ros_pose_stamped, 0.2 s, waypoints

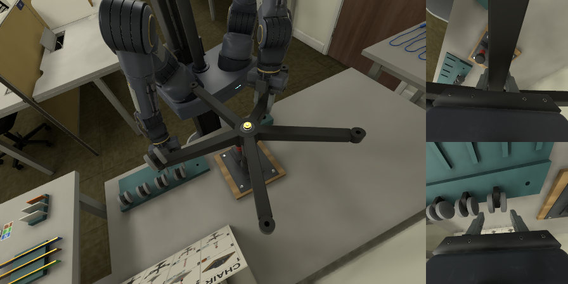R 306 -374 780, 42 -13 -90, 29 96 0, 58. L 423 -27 942, 10 -24 -97, 93 36 0, 32. Base. Camera 756 -364 1426, -56 22 -80, 57 80 -18
right_pose: {position: {x: 0.3059, y: -0.3743, z: 0.7795}, orientation: {x: 0.143, y: 0.963, z: -0.035, w: 0.226}}
right_gripper: {position: 0.0584}
left_pose: {position: {x: 0.4228, y: -0.0275, z: 0.9416}, orientation: {x: 0.560, y: 0.818, z: -0.071, w: 0.108}}
left_gripper: {position: 0.0319}
base: {forward: 0.0000, left: 0.0000, turn_left: 0.000}

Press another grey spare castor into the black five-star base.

right_pose: {position: {x: 0.3064, y: -0.3737, z: 0.7708}, orientation: {x: 0.143, y: 0.963, z: -0.035, w: 0.225}}
left_pose: {position: {x: 0.4227, y: -0.0277, z: 0.9424}, orientation: {x: 0.561, y: 0.817, z: -0.073, w: 0.108}}
left_gripper: {position: 0.0000}
base: {forward: -0.0001, left: -0.0002, turn_left: 0.000}
